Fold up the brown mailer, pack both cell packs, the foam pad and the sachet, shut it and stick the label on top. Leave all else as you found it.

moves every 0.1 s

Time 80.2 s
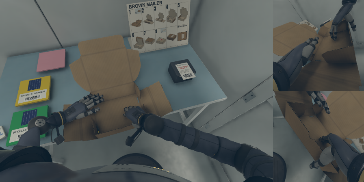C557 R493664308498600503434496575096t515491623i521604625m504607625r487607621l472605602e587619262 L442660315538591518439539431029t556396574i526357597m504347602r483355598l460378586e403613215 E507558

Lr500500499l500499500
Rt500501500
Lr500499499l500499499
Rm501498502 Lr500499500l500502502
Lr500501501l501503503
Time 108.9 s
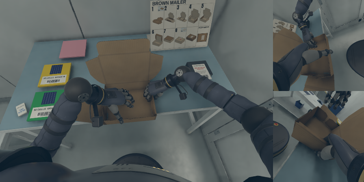C558 R519663340489599498401489487006t515540623i521560625m504560624r487560621l473564609e593599286 L477631308490599496411490455060t571454612i522385620m504373621r485371611l464381590e413624256 E507558

Lt449553513m500520505l508513511
Lt465526500l504506505
Lt488512497l501502502
L504500500t494499499i500508501m500505500r500506501l501505503
L520504504t498488500i500516501m500513500r500513500l502511506e520505508
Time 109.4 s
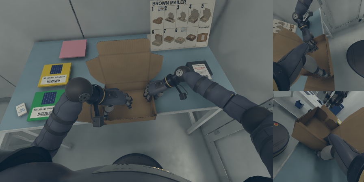C558 R519663340489599498401489487006t515540623i521560625m504560624r487560621l473564609e593599286 L479631309490599496411490455094t516507624i521400625m504396625r488396622l471397603e414624257 E507558

L538507509t499487501i500514501r500512500e534509516
L549508511t500489500i500512500m500512500r500511500l501506503e539507520
L550508512500500500500t500489500i500512500m499512500r500512500l500510503e536504521
L549508511t500489500i500511500m499512500r500512500l500511503e526498528
L548508511t500489500i500512500m500512500r500512500l500510501e515492536
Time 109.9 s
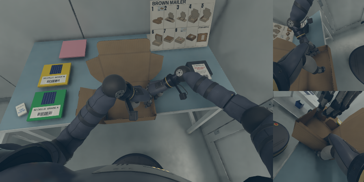C558 R519663340489599498401489487006t515540623i521560625m504560624r487560621l473564609e593599286 L504635315489599496411489455053t515487625i521421625m504417626r488417622l473414609e431627268 E507558

L548509511t500491500i500511500m500512500r500512500l500512500e512487541
L545508510t500491500i500505500m500511500r500511500l500511500e512485539
L529505506t500498500i500503500m500505500r500505500l500505500e508490525
Lt500497500m500504500r500503500l500504500
Lt500497499i500503499
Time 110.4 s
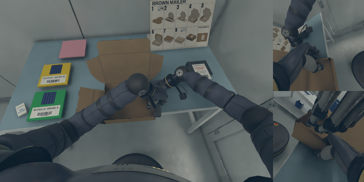C558 R519663340489599498401489487006t515540623i521560625m504560624r487560621l473564609e593599286 L519638318489599496411489455035t515479625i521429626m504429626r488428622l472425609e436621283 E507558

Lt500490498i500506499m500504499
Lt500499500i499500500m500500499
Li500498501m500499500
L497505502500502500500
L489515503499505500500
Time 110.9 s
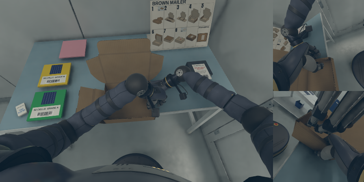C558 R519663340489599498401489487005t515540623i521560625m504560624r487560621l473564609e593599286 L518640319490599496410489457031t515476625i521430626m504430625r488429622l472427609e435622283 E507558

L487519503499506499500
L492516502
Rt500508498m500496498r501497499 L499510501
L501508500
L500509499500500501500
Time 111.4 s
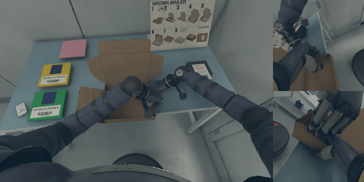C558 R519663340489599498401489487005t515540624i521560626m504560624r488560621l473564609e593599286 L516645320491600496408491461029t515476625i521430626m504433623r488429622l473428609e430622281 E507558

L499511498
L498513498m500495503
L498515498m500494505
L498515498m500493505
Lm500491506r500498501
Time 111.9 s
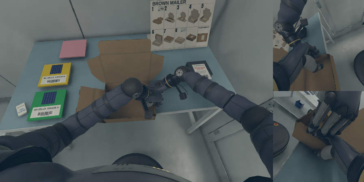C558 R520663340489599498401489487005t515540624i521561626m504560624r488560621l473564609e593599286 L516646320493600499408493461028t515476625i521430626m504436621r488432621l473428609e430622281 E507558

L497514497m500489506r500497501l499499500
Lm500487507r500496501
Li500500499m500486507l498499500
Lm500485508r499495501
Lm500483508
L497508498m500482508r499495502
L497497498m500480509l498499500
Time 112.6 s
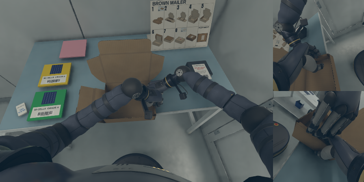C558 R520663340489599498401489488006t515540624i521561626m504560624r488559621l473564609e593599287 L516646320492600498408492461029t515477625i521430625m504435623r487428622l473428609e430622281 E507558

L498487499i500500501m500480508l498499500
Rt500509497i500495499r500498499 L499480499r501502499l499499500
L490477500499500499500m500489501r501503499l501500500
Rr500499500 L473480500501501497500m500510496
Ri500494498m500495498 L469487500501501496500m500514495l501501500
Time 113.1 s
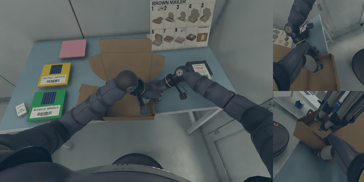C558 R519663340489599498401489487005t515540624i521561626m504560624r488559621l473564609e593599286 L512637319492600497408491461039t515477625i521430626m504414631r488429622l472427609e426620282 E507558

L482494500501501498500m500512496
Lm500505498
hold
hold
hold
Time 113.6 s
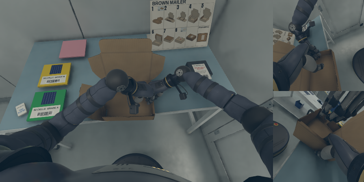C558 R519663340489599498401489487005t515540624i522560626m503559624r488559621l473564609e593599286 L506635320494600498408494462032t515477625i521430626m504429626r488429622l473427609e422620281 E507558

hold
L498500499
hold
hold
hold
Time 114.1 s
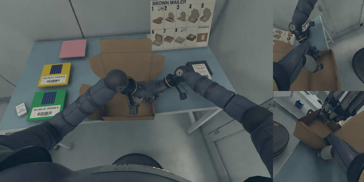C558 R519663340489599498401489487005t515540624i522560626m503559624r488559621l473564609e593599286 L506635319494600498408494462032t515477625i521430626m504429626r488429622l473427609e422620281 E507558

hold
Rt500505498i500497499m500498499 L477496501501501497500t500504500i500496500m500496500r500496500l500496500
Rt500501500i500501500m500500501r500500501 L455492501502501494500
Rt500499500i500502500m500502500r500502500l500502500 L444489501502501493500
R498498499t500497500i500503500m500503500r500503500l500503500 L444488500502502493500e445480471
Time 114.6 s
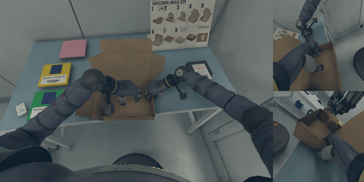C558 R520663340489599498401489487009t515538624i522563626m503561624r488560621l473565609e594599286 L488632320503600501407503464039t515480625i521426626m504426626r488425622l473424609e406616275 E507558

R500498500t500496500i500503500m500504500r500504499l500505500 L445488501503502493500e447475468
R501497500t500489500i500507500m500508501r500508500l500508500 L446489502503502493500e448470467
R501493500t500482500i500514500m500515501r500514500l500514500 L446490502502502493500e451465467
R500486500t500477500i500518500m501516501r500518501l500519500 L445491502502502493500e457462466
R500476500i499512499m501514500r500514500l500512500 L444492503502502493500e466464465
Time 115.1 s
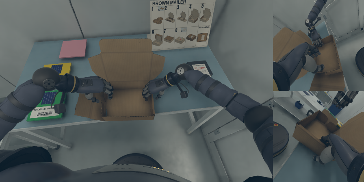C558 R519658340489599498401489487048t515516625i522580626m504579625r488578622l473586610e595598286 L460626321516599506407517468040t515481625i521426626m504425626r488425622l473424609e380599257 E507558

R499468500m501506500l500503499 L444493505502502492500e476471466
R498466500500501499500m500502500 L444495506502502492500e488483469
R494470498500501497500 L444497507503502492500
R484479497500503492500 L445498507503503491500
R475488495500505486500 L445498507502503491500
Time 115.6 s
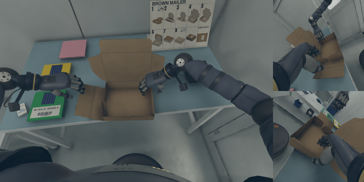C558 R515644339498600499400498491057t515510624i521582625m504583625r488583621l473585609e597591290 L431623324532594510410534473040t515481625i521426626m504425626r488425622l473424609e373592241 E507558

R470494493501506483500 L445498507502503492500
R471497493501506484500r499501500 L448498507501502492500
R476506495501505488500 L468499504501502495500
R482516496501504492500e479500511 L489501501
R488528497501502496500
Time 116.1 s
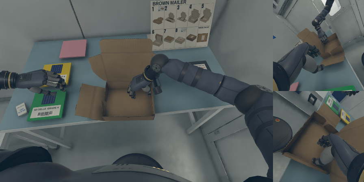C558 R504646336520598499402520499057t515510624i521582625m504583625r487584621l473585609e586588299 L414622327541590512413543477040t515481625i521426626m504425626r488425622l473424609e375593241 E507558

R491534498
R494534498
R495528499
R498522500
R499517500
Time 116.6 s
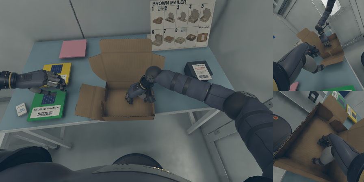C558 R500662336520598500402520500056t515510624i521581625m504581625r487584621l473585609e580595297 L414622327541591511412542477040t515481625i521426626m504425626r488425622l473424609e374593241 E507558

R501510500
Ri500503501m500503501
Ri500504501
Ri500505501m500504501
Rm500505501
Ri500506501
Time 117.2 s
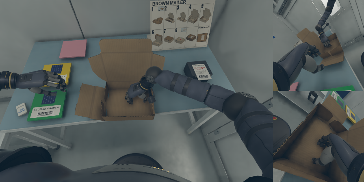C557 R500662336518598500402518500055t515510624i521580625m504581625r487584621l473585609e580595297 L414622327541591511412542477040t515481625i521426626m504425626r488425622l473424609e374593242 E507558

Ri500507501m500506501 L501500502
hold
Ri500508501m500506501 L500501503
hold
Ri500508501
Ri500509501 L500500501
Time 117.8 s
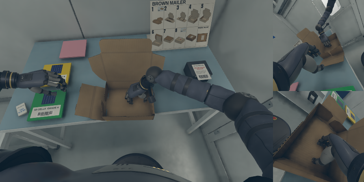C557 R500662336518598500402518500057t515510624i521580626m504583625r487584621l473585609e580595297 L414622327541591511412542477040t515481625i521426626m504425626r488425622l473424609e374593242 E507558

L496509504
Ri500510500 L488525511499502500500
Ri500510500 L482536516499504500500
Ri500510499m499503500 L482540517500505500500
Ri500511499 L489542515500505499500
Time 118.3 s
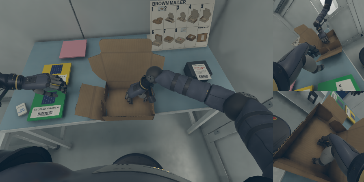C557 R500662336518598500402518500057t515510624i521581626m504584625r487584621l473585609e580595297 L408635332542590509412543481040t515481625i521426626m504425626r488425622l473424609e376596250 E507558

L498543513501506497500
Ri500512500m499502501 L506543511501506495500
L511544510501507495500
Ri500512500 L510534508500506496500
L505517505
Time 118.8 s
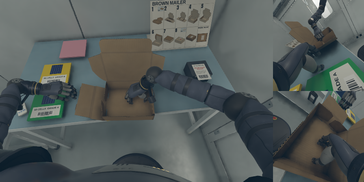C557 R500662336518598500402518500058t515510624i521581625m504584625r487584621l473585609e580595297 L411655337549587505414550491040t515481625i521426626m504425626r488425622l473424609e386605265 E507558

Ri500513500
Rm500501501
Ri500513500
Ri500514500m500500502
hold
L498502501
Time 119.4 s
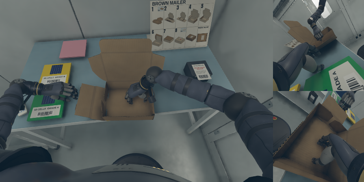C557 R500662336518598500402518500058t515510624i521582626m504584626r487584621l473585609e580595297 L412657337550587504414550492039t515480625i521426626m504425626r488425622l473424609e387605266 E507558

Rm499500501
hold
Ri501513499m500499501
Rm500499500 Lt500503500
L501502502
L514504502500500498500
Ri500512499 L528504502501500496500t499504500e507508495
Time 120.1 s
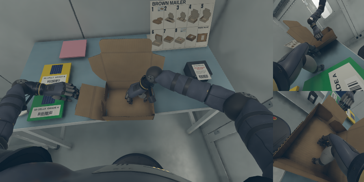C557 R500662336518598500402518500058t515510624i521583625m504583626r487584621l473585609e580595297 L415658337551586505414551492040t515481624i521426626m504426626r488425622l473424609e388606266 E507558

L532492502501500494500t500501500e505507492
Ri500512499m499499500 L528479502501500493500t500499500e502504491
L526474502500500493500
L528474502500500494500
Ri500511500 L530479502500500495500
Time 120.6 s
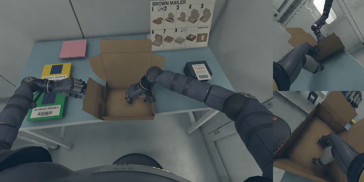C557 R500662336518598500402518500058t515510624i521584625m504583625r487584621l473585609e580595297 L430648338559580506420559493040t515481624i521426626m504426625r488425622l473424609e390609262 E507558

L531485501500500494500
Ri500511500 L533490501501500494500m499500500
L534494501501500494500
Ri500510500m501500500 L533498502500500494500
L531500502500500494500m500499500
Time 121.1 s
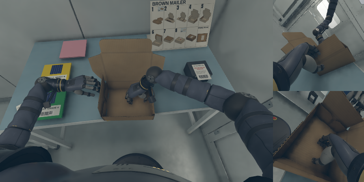C557 R500662336518598500402518500058t515510624i521584625m504582625r487584621l473585609e580595297 L449642338568573506427568493039t515481624i521427626m503427625r488425622l473424609e396614260 E507558

L528503502500500497500
Rm500501500 L524506502500500502500i500498500
L519508502499499509500i500495500e498499501
L515509501499500515500i500493501
L510510501499500518500i500492501
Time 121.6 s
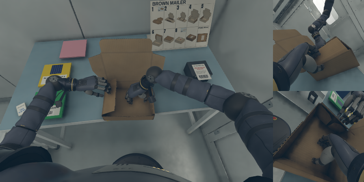C557 R500662336518598500402518500058t515510624i521583625m504583625r487584621l473585609e580595297 L459645338558582505419558493039t515481624i521428625m504426625r488425622l473424609e398615261 E507558

L508511502498500519500
L507513502498500519500i500496501
L506516502498500518500i500501500m501500500
Ri500509500 L503519502498499516500i500503500
L501521501499500514500
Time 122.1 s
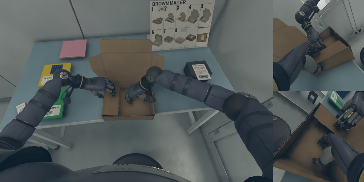C557 R500662337518598500402518500058t515510624i521584625m504583625r487584621l473585609e580595297 L460652339530595503405530491041t515481624i521425626m505426624r488425622l473424609e394612266 E507558

L500519501499500509500t500498500m500497503r500503500l500502500
Ri501509501 L499510502499500504500t500494499i500502499m500500501r500504500l500504500
Lt500492499i500503499m499502500
Lt500492499i500504499m499503499r500502499l500503500
Lm500503499
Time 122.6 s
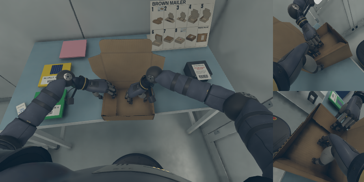C557 R500662336518598500402518500058t515510624i521583626m504583625r487584621l473585609e580595297 L460655338524597503403524491038t515479624i521427625m504425625r488428622l473428609e395612267 E507558

Lt501494499i500503500
Ri500509499 L500502501t501496499i500501500m500501499
L500502501499500501500t500497500m500501500r500500501
L500505502499501505500t500499500m500500501r500500501
L501508503499501510500t500501500i500499500m500499500r500499500l500499500
L501510503499502513500t500501500m500499500
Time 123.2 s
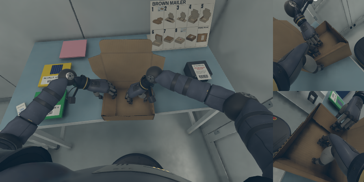C557 R500662336518598500402518500058t515510624i521583625m504583625r487584621l473585609e580595297 L460656339517599502402517492039t515480624i521427625m504425625r488427622l473428609e395611269 E507558

L500511503499502513500
L499512502499501510500
L499512502499501506500
Rm500499500 L499513501499500504500i500501500
L499512501499500503500
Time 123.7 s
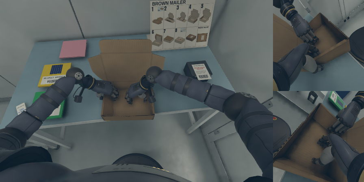C557 R500662336518598500402518500058t515510624i521583625m504583625r487584621l473585609e580595297 L460661339502600501400502494041t515481624i521425625m504424625r488426622l473428609e396611273 E507558

L499509501r500501500
hold
Ri500508500
hold
Lt500496500i500499500m500504500l500504500
L499501501500500499500t500495500r499500500l500505500
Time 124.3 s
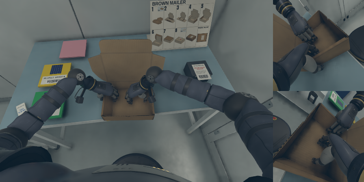C557 R500662336518598500402518500058t515510624i521583625m504582625r487584621l473585609e580595297 L460663339500600500400500494038t515479624i521425625m504425625r488426622l473430609e397611273 E507558

L498501501500500497500t500495500m500499500r499500500l500505500
Ri500507500 L497501502500500496500t500496500m500499500l500505500
L496501502500500496500t501494499i500503500m500503499r501501500l500496500
Rm500501500 L496500502500499495500t502480494i499511498m500508498r501503500
L496500501500499494500t503468488i499518496m500511497r501505499l500497500
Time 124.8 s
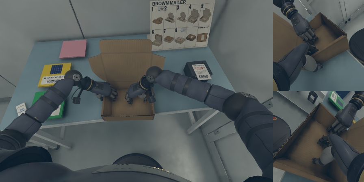C557 R500662336518598500402518500058t515510624i521583625m504582625r487584621l473585609e580595297 L458664339508600501401508493026t516470623i521429624m504428624r488427622l473429609e396611271 E507558

Ri500507501 L497499501500500493500t503468487i499517496m500511497r500505499l500501500
L499497501501500493500t503470487i500517495m500511497r500505499
L499496501501500493500i500518495
L499496501500500493500t503471487i500518495m501512497l500502500
Ri500509500 L500495501500500495500t503471487i499517495m501511497r500504499
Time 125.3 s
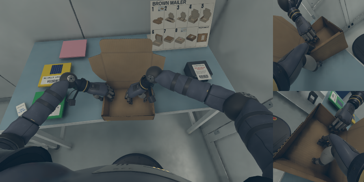C558 R500662336518598500402518500057t515510624i521582626m504583625r487584621l473585609e580595297 L457664339518598501402518494015t515464622i521435624m504434624r488432621l473430609e396612268 E507558

L501493501t503471487l500502500
Li499514495m500508497r500503500l500502500
L503493501t503472487i500514495m500508498
Ri500511500 L503493501m500508498r500502500l500502500
L503492501t504472486i500513495r500502500
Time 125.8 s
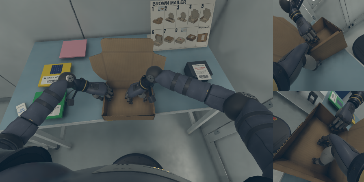C558 R500661336518598500402518500057t515510624i521581626m504583625r487584621l473585609e580595297 L457663339520598501402520494006t515461622i521441623m504440624r488436620l473433609e396612268 E507558

Ri499511500 L503491502t504471486i500513496m500507498r500502500l500502500
Ri499512500 L503491502r500502500l500502500
Lt504470485i499511496m500506498r500502500l500503499
Lt504468484i499512495m501508497r500502500
Ri499513499 Lr500502500
Li499513495r500502500
L503495501m500508496r500503499l500500501
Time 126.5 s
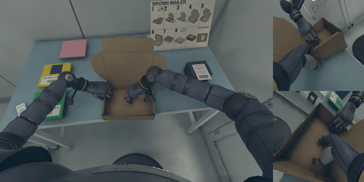C558 R500661336517598500402517500057t515510624i521582625m504583625r487584621l473585609e580595297 L457662339519598501402519494004t515461623i521443624m505442624r488439621l473436608e395611268 E507558

Ri499513500m500500501 L503498501500500501500
Ri499514500 L503501502500500504500
Rm500499501 L503503502500500505500l500502500
R503510499 L503503501500499505500
L502504501500499506500
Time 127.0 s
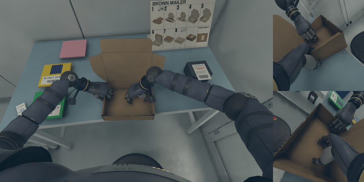C557 R500662336518598500402518500058t515510624i521583625m504584625r487584621l473585609e580595297 L457663339513599501401513494004t515461623i520443624m504442624r487440620l473436609e395611269 E507558

L502507501500500506500i500512495l500502500
L502507501499500504500
Rm500499500
Ri501512500 Lm500508496l500502499
hold
hold
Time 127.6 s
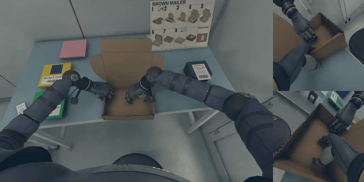C557 R500662337518598500402518500058t515510624i520583626m504582626r487584621l473585609e580595297 L457664340507600501400508494003t515461623i521443624m504442623r487440620l473439609e395611271 E507558

L500505500500500499500t502475489i499508498m501506498r500501500l500500501
R502507500i501512499m500501500 L500505501500500498500t502479491i499505498m501505498
R502496499 L500504501499500497500t501483494i500504499r501500500
R501482498i501511499 L499503501499500497500t501486495i500503499m500504498l500502499
R493469495500504500500i501500500 Lt500487496i500502500
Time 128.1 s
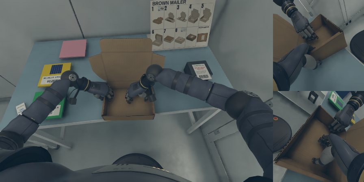C558 R500657335520598500402520500064t515510624i521594625m504583626r487584621l473585609e581594297 L457663339512599501401512494005t515461623i521442624m504441624r488439621l473438609e395611269 E507558

R488467491500507502500i500491501 Lt500489496
R491479492500506501500i499490501 L500503501500499500500t500490497m500504499r499500500l500501500
Ri499493500 Lt500491497i500502499
hold
hold
